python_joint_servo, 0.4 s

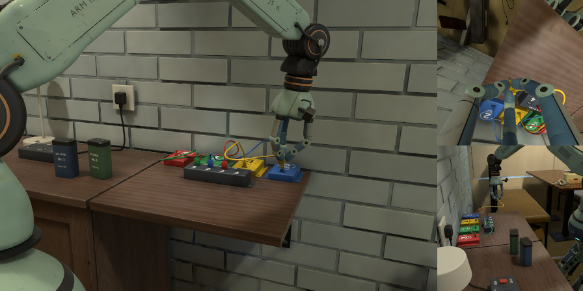R joints 43 37 77 13 64 -131, 419 -370 918, 1 12 -99, 14 98 12, 3, tips 0 -8 145, 10 5 146, -8 4 146. Torso joints 229. Base. Camera -418 -411 1159, 94 22 -26, 23 -97 1
arm.servo_j([0.749, 0.644, 1.345, 0.229, 1.114, -2.284])
arm.gripper.move(0.003)
arm.move_thumb(0.000, -0.008, 0.145)
arm.move_index(0.010, 0.005, 0.146)
arm.move_middle(-0.008, 0.004, 0.146)
torso.move(0.229)
base.move(0.000, 0.000, 0.000)

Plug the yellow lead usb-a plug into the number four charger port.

arm.servo_j([0.693, 0.567, 1.461, 0.231, 1.073, -2.238])
arm.gripper.move(0.000)
arm.move_thumb(0.000, -0.004, 0.143)
arm.move_index(0.002, 0.001, 0.142)
arm.move_middle(0.000, 0.000, 0.141)
